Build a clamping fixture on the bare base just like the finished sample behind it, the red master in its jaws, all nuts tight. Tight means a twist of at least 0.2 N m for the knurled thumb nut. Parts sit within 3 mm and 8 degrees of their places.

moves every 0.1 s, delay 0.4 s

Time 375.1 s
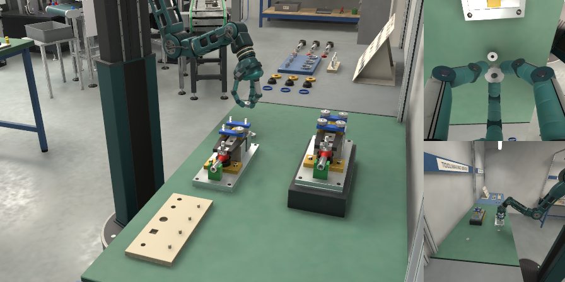C525 R525635611500600500445500583020t500482652i515509652m483510651e467597666

R476499457499510501500m523484484
R479506463499508500500m523484484
R487512477499505500500m523483484
R495514491m523483484
R500509500t499520489m523483484
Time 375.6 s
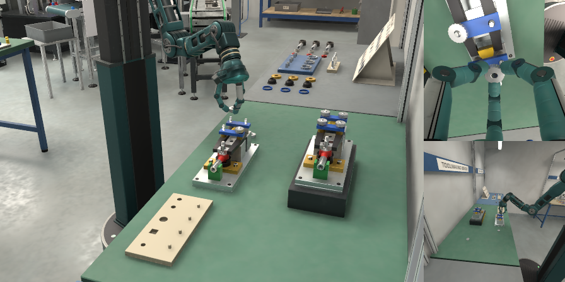C525 R513631588499600500460500592020t500482652i515509652m483510651e468592653

R501503502500500500500t499520489m523483484
R501500501t499520489m523483484
Rt499520489m523483484
Rt499520489m523483484
R499504501499500500500t499520489m523483484
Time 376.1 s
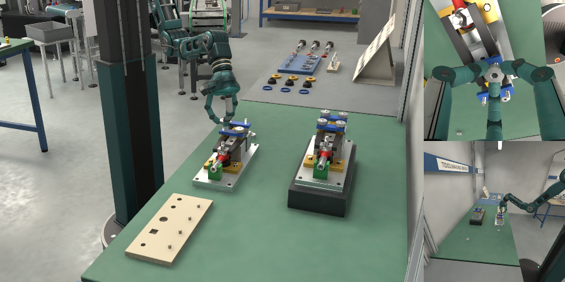C525 R508636580499600500466500594020t500482652i515509652m483510651e467592650

R499508502498500500500t499520489m523483484
R499506502t499520489m523483484
Rt499520490m523483485
Rm523483485
Rt499520489m523483484
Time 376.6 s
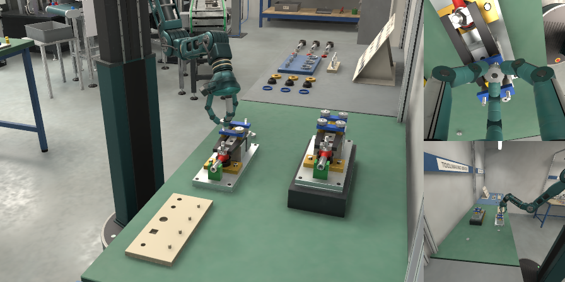C525 R508638580499600499466501594020t500482651i515509651m483510651e466592651

R500501500t499520489m523483484
R500504500t499520489m523483484
R500507500t499520489m523483484
R500505500t499520489m523483484
Rt499520489m523483484
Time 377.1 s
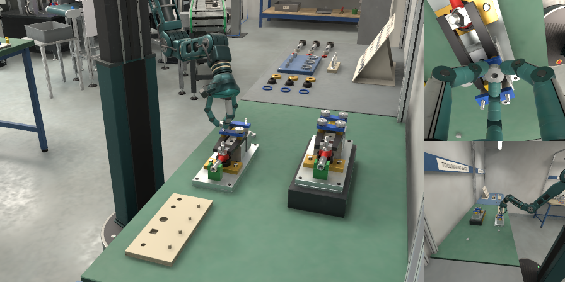C525 R508639580499600498466501594020t500482652i515509652m483510651e466593652

Rt499520489m523483484
Rt499520489m523483484
R500500499500503500500t499520489m523483484
R500499497501522499500t499520489m523483484
R500498496501541499500t499520489i476487484m523483484
R500498496501550499500t499520489m523482484
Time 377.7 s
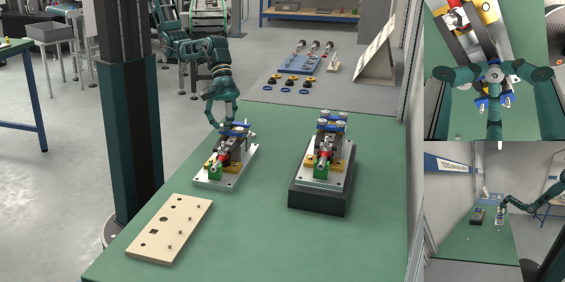C525 R508641580499600498466501594020t500483652i515509652m483510651e466593652

R499498497500553500500t499519490m523482484
R499498498499553500500t499519490m523482484
R498498499499552501500t499519490m523482484
R497498500500552501500t499519490m523483484
R496497500500553500500t499519490i476487484m523482484
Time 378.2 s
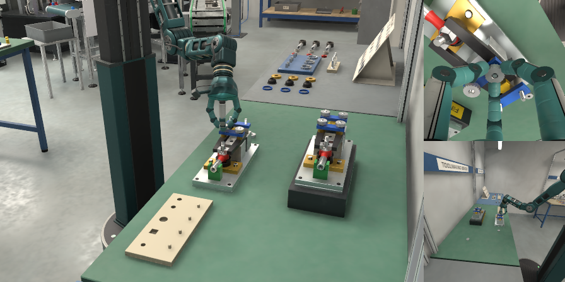C525 R508641580501600501525499597020t500483651i516509652m483510651e473588648

R496497501500553500500t499519490i476487484m523482484
R496498501501553500500t499519490i476487484m523482484
R497498501500553499500t499519490i476487484m524482484
R498498501499553498500t499519490i476487484m524482484
R498498501499553497500t499519490i476487484m524482484
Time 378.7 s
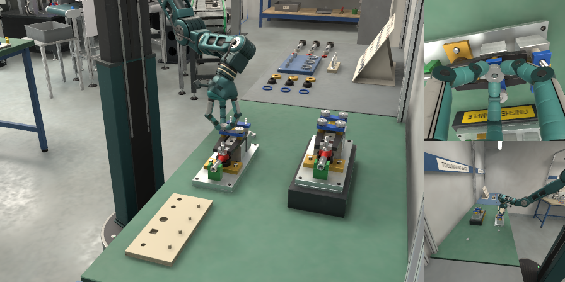C525 R508641580501600499594499533020t500483651i516509652m483510652e483575637

R499498501499553496500t499519490i475487484m523482484
R499498500500553496500t499519490i475487484m524482483
R499498500501553496500t499519490i475487484m524482483
R499498501503553498500t499519490i475487484m524482483
R500498501505552499500t499519490i475487484m524482483
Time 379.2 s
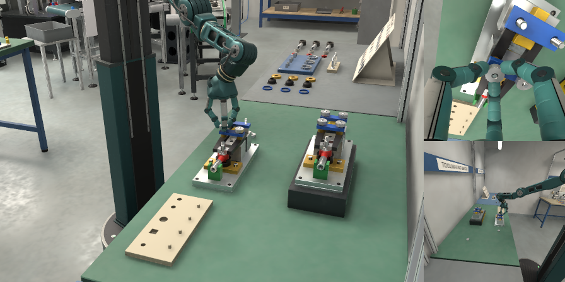C525 R508641581503600495580495441020t500483651i516509652m483510652e485557623

R500498502506551499500t499519490i475487484m524482483
R500498503505551499500t499519490i475487484m524482483
R500498503503551499500t499519490i475487484m524482483
R500498503501551499500t499519490i475487484m524483483
R501498502500552499500t499519490i475487484m523483484
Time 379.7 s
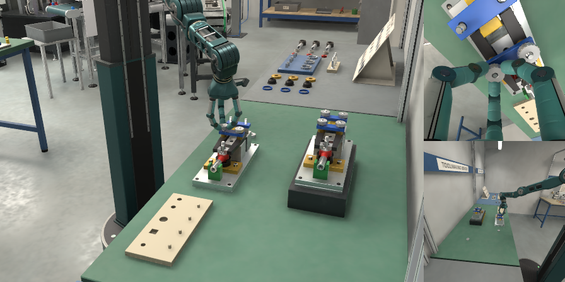C525 R508641581501600496495496400020t500483651i516509652m483510652e476562621

R501499500500553499500t499519489i475487483m523483483
R501499500500553499500t499519490i475487484m523483483
R502498499500552499500t499519490i475487484m523483483
R502498498499552499500t499519490i475487484m523483483
R502498498499553499500t499519490i475487484m523482483
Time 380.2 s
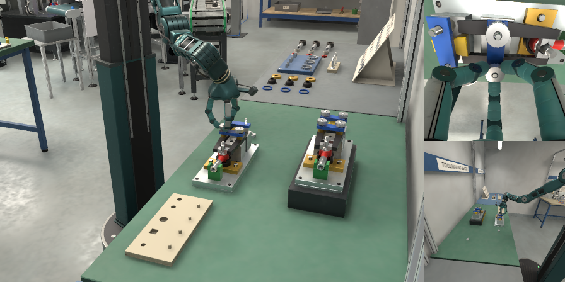C525 R508641580499600499416499447020t500483651i516509652m484509652e466581633

R501499499499553499500t499519490i475487484m524482483
R499501500498550499500t499519490i475487484m524482483
R499501500498533499500t499519490i475487484m524482483
Rt499519490i476487484m524482483
Rt499519490i476487484m524482483
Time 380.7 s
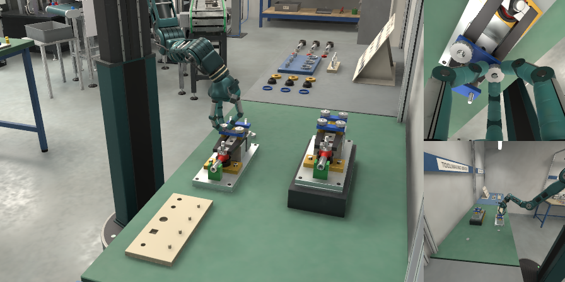C525 R508641580499600501409499540020t500483651i516509652m483510652e463591646

Rt499519490i476487484m524482483
Rt499516492i480490488m519485487
Rt500506497i492496496m508494496
Rt500499500i501500500m500500501
Rt500499500m499500500
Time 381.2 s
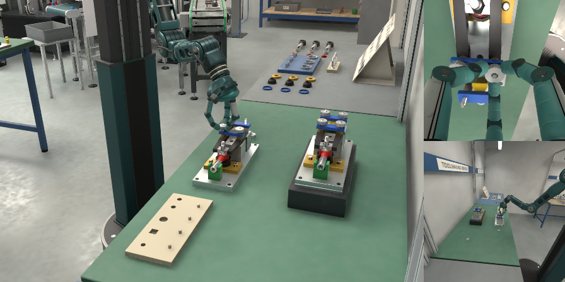C525 R508641580501600500431501572020t500483652i516509651m484510652e463592650

R500501500t500499500i501501500m499501500
Rt500498500i502501500m499501499
Rt500497500i503502500m497501500
Rt500497500m497502500
Rm498501500
Rt500498500i501501500
R500499500500498500500i501501500
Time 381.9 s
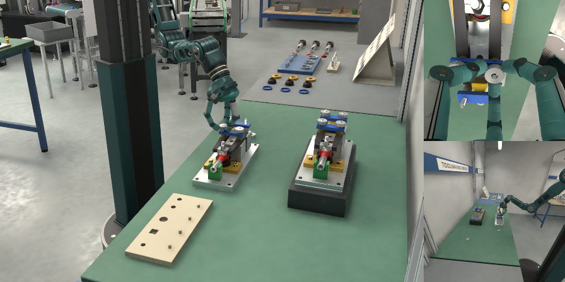C525 R508641580500600500431501572027t500479652i519511652m481511652e463593650

R502498499500481500500t500498500
R503496498500461501500
R502497499500450500500
R501499500500448500500m499500500
R500499501500448500500
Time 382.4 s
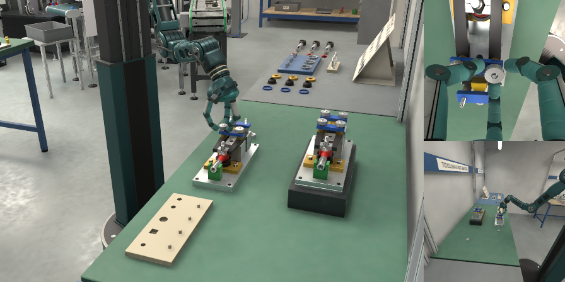C525 R509641580500600500418500557032t500475652i521512652m479512652e463592649

R500499502501447500500
R499500503501448500500
R499500503500448500500
R499499502500449500500
R499499501501449500500
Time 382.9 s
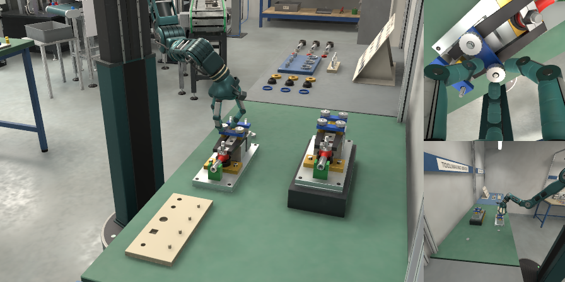C525 R509640581499600499404499473033t500475652i521512652m478513652e465584636

R499499500499448500500
R499499499497448499500
R499499499496448500500
R500498500496448500500
R500499500496448501500
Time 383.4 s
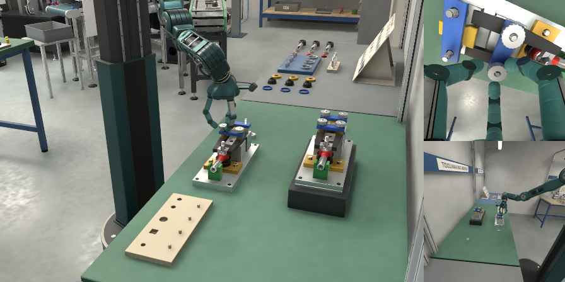C525 R508640581501600498468499405034t500475652i522512652m478513652e474567623

R500500500497448503500
R499501500500448504500
R499501500502448505500
R499500500502448504500
R499501500502448503500
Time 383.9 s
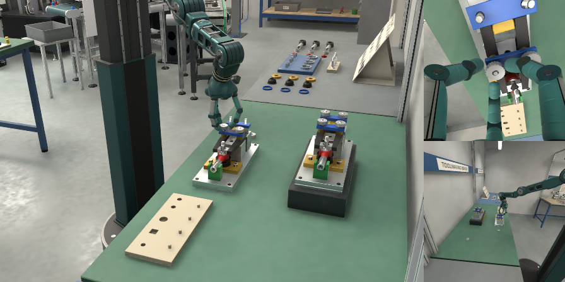C525 R508640581504600494561493421034t500475652i522512652m478513652e483559623

R498501500501449502500
R500500499499449501500
R501501499499448500500
R502501499499448500500
R502501498500448500500
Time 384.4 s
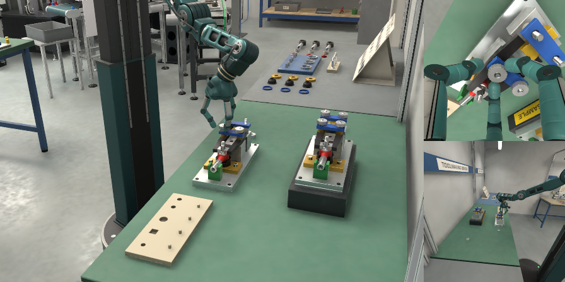C525 R507640580501600500600499506034t500475652i522512652m478513652e484570632

R502500498500448500500
R501500498499448500500
R501501499499448500500
R501501501500449500500
R500501503500451499500
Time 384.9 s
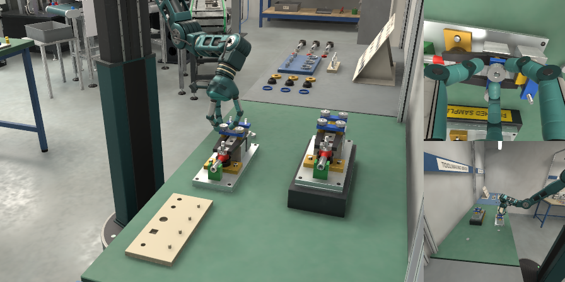C525 R508640579500600501551499586034t500475652i522512652m478513652e475586645

R499502503499468499500
R499502502499488500500
hold
R500501501501500500500
hold
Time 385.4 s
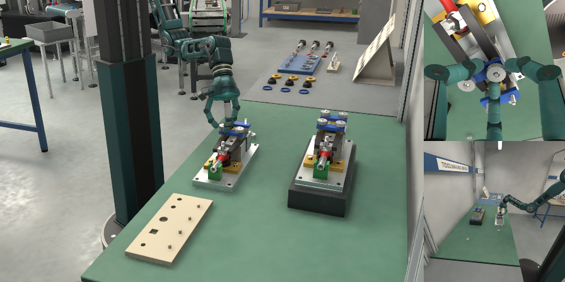C525 R508640580500600499467501594034t500475652i522512652m478513652e466592651

hold
Rt500501500i499499500m501499500
Rt500504500i497498500m504498500
hold
Rt500504500i496498500m504498500
Rt500504500i496498500m503498500
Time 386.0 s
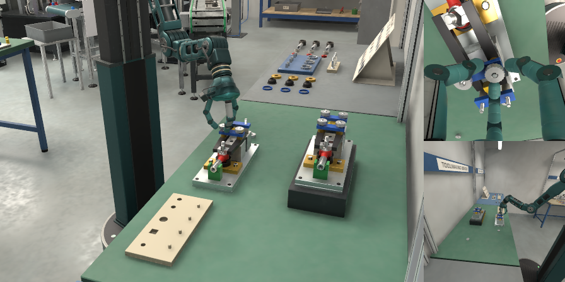C525 R508641580500600500466500594033t500475652i521512652m478513652e466592651

Rt500503499i496498498m505497498
Rt500507497i490494495m510494495
Rt500510495i487492492m514492492
R500499499500502500500
R500498498500519500500
R500496496500540500500m514492493
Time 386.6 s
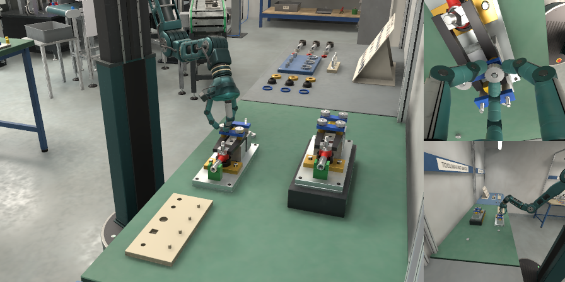C525 R508641580500600500466500594022t500481652i517510651m483510652e466592651

R500496496500550500500t500510495i486492492m516491491
R499497497499552500500t500512494i484491491m518490490
R498497498499552500500i483490490m519489489
R497496499499553500500
R497496500500553501500
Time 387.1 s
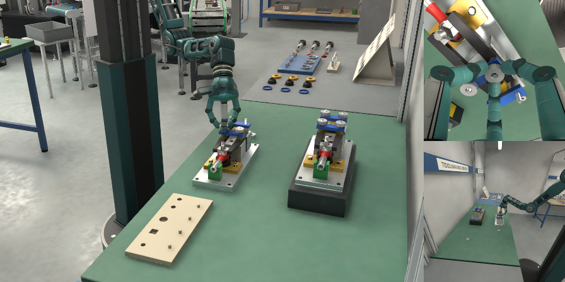C525 R508641580500600501514499599021t500482651i516509651m483510652e471590649

R496496500500552501500
R496496501500552501500
R495496502501553500500
R496497501500553499500
R497497501499553498500
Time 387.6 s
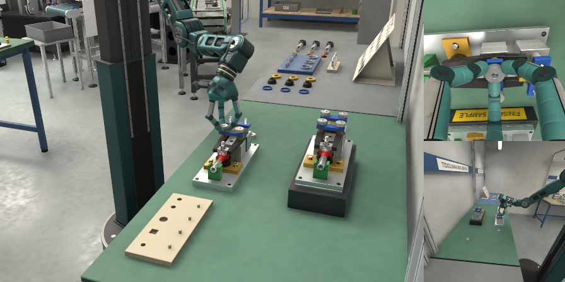C525 R508641580501600499590499544021t500482651i516509651m483510652e481578639

R498497501499553497500
R498496501499553496500
R499496501500552496500
R499497501501552496500
R499497501503553497500
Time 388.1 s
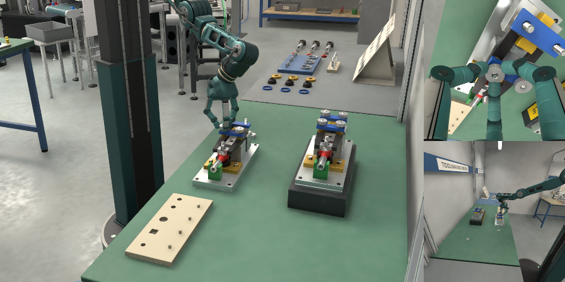C525 R508641580502600496586496450020t500482651i516509651m484509652e486558624

R500497502505552498500
R500497502506550499500
R500497503505547500500
R500497503503548499500
R501497503501550499500
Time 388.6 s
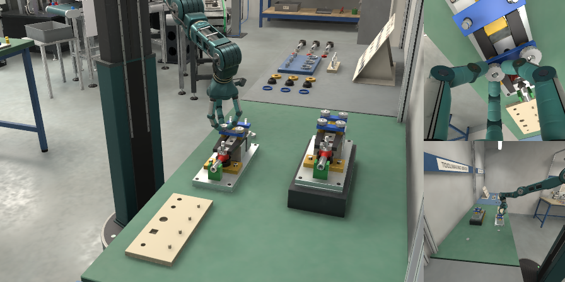C525 R508641581501600495507495400020t500482651i517510651m484509651e479559620

R501497502500551499500i481490490m518491490
R501497500500552498500
R502497499500553498500
R502497499499553498500i482490489m518491489
R502497498499552499500m518491489
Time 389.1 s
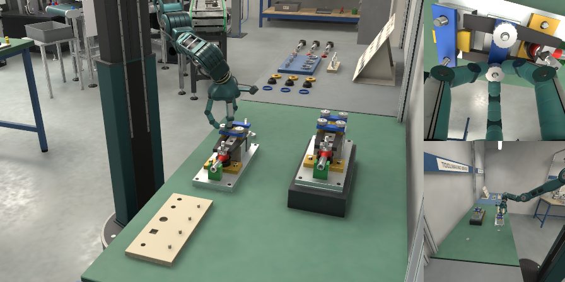C525 R508641581498600500425498434020t500482651i517510651m484509651e469576629

R502497497499552499500i482490490m519491489
R501498498499552499500i482491490m519491489
R499499500498551499500i483491490m519490489
R499500500498539499500i482491490m519490489
R499500500499518500500i483491490m519491489
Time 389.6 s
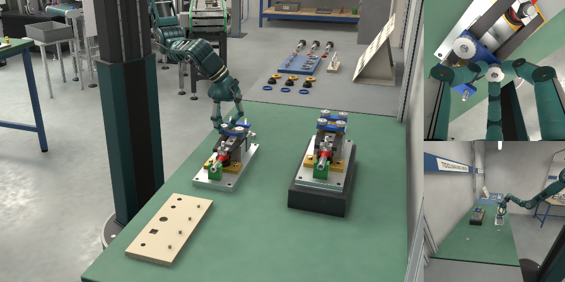C525 R508641580499600501404499526020t500482651i516509651m483510652e463589643

Ri482491490m519491489
Ri482491490m519491489
Rt500511495i483491491m518491490
Rt500505498i492496496m509496496
Rt500499500i500500501m501500500
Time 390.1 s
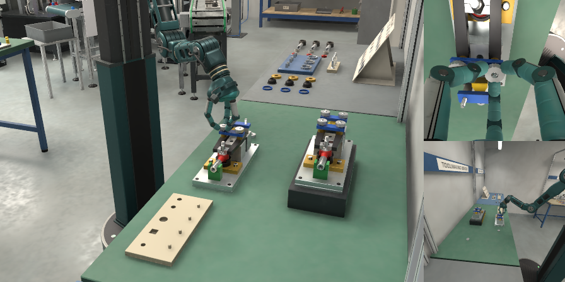C525 R508641580500600500431500572020t500482651i516509651m484509651e463592650

Ri501500500m499500500
Rt500499500i501501500m499501500
Rt500498499i502501499m499501499
Rm499501499
Rt500498500
hold
R501499500500487500500
R503497499500466500500
R503497498500452500500t500499501i502501501m499501501
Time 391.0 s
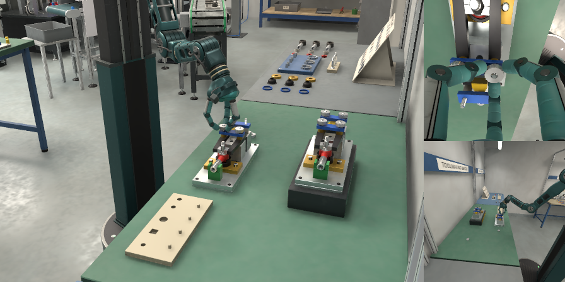C525 R508641580500600499431500572028t500478651i519511651m480511651e463592650

R502498499500448500500t500498501m498501501
R500499501501447500500i502501501
R499499502501448500500
R499499503500448500500t500499500i501501500
R499500503500448500500
